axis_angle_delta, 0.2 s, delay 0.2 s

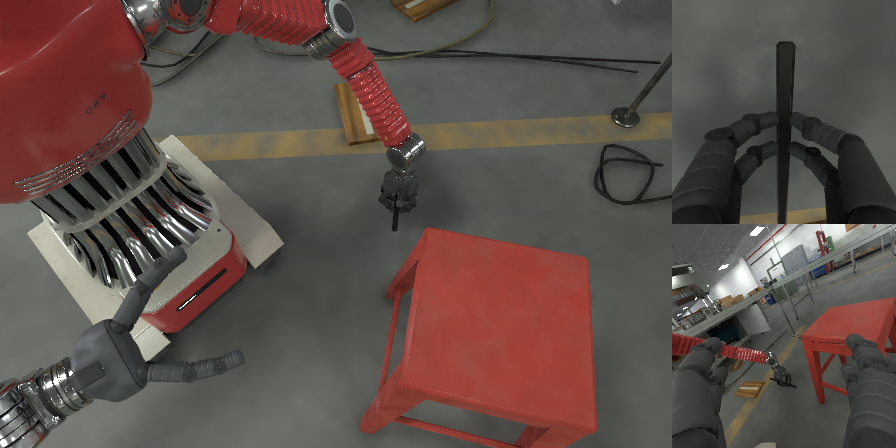R 528 -17 622, 19 98 -7, 89 -20 -41, 126, tips 18 -74 147, 18 74 147, -18 74 147, -18 -74 147. L 413 557 76, 0 0 -100, -81 -59 0, 9, tips 19 12 146, 18 -13 146, -18 -13 146, -18 13 146. Camera 775 -8 1131, -36 33 -87, 71 70 -3

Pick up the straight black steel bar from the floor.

right position: 0.0 0.0 0.0; gripper: 11.0; thumb: 0.0 1.2 0.0; index: 0.0 -1.2 0.0; middle: 0.0 -1.2 0.0; ring: 0.0 1.2 0.0
left position: 0.4 -3.6 3.7; rotation: 0.83 0.56 -0.03 0.4; gripper: 0.0; thumb: 0.0 -2.1 -1.1; index: 0.0 3.1 -1.8; middle: 0.0 3.3 -1.9; ring: 0.0 -3.1 -1.8
